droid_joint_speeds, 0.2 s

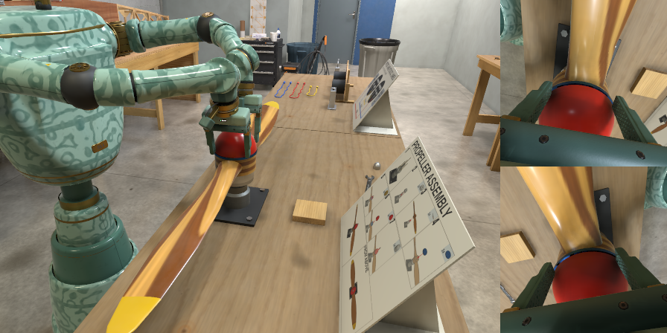R joints 86 -5 -79 42 -126 102 94, 564 50 1057, -3 21 -98, -98 -19 -1, 86. L joints 103 30 -110 81 -96 79 125, 546 147 1059, 4 -19 -98, 98 19 1, 85. Torso joints 410. Base. Camera 967 -705 1433, -37 82 -44, 91 42 0

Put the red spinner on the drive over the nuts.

[-0.01, 0.01, 0.00, 0.02, -0.01, -0.02, 0.01, 0.23, 0.00, -0.01, -0.01, -0.01, -0.01, 0.00, 0.02, 0.23, 0.000, 0.000, 0.000, 0.00]
